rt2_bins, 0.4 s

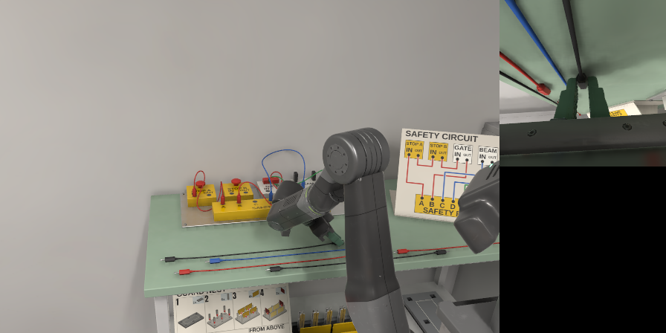R 485 -53 861, -2 -71 -70, 100 -2 -1, 13. Base. Camera -498 411 1575, 89 -17 -41, -18 -98 2

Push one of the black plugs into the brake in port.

0 127 121 166 143 113 113 255 128 128 128
